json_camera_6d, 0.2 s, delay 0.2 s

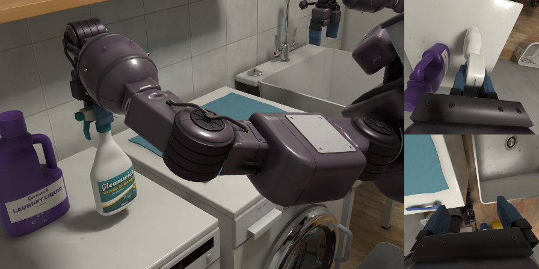R 410 -329 1510, 4 88 48, 70 -37 61, 94. L -220 -38 965, 5 88 47, 71 30 -64, 24. Camera 1544, -4 -88 -47
{"right": {"position": [0.410, -0.329, 1.510], "rotation": [-0.711, -0.314, 0.629, 0.702, -0.367, 0.610], "gripper": 0.094}, "left": {"position": [-0.220, -0.038, 0.965], "rotation": [0.703, -0.363, 0.612, 0.710, 0.303, -0.636], "gripper": 0.024}}

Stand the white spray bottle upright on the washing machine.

{"right": {"position": [0.411, -0.329, 1.510], "rotation": [-0.711, -0.313, 0.630, 0.702, -0.367, 0.610], "gripper": 0.094}, "left": {"position": [-0.274, -0.009, 0.957], "rotation": [0.704, -0.362, 0.611, 0.709, 0.305, -0.636], "gripper": 0.000}}
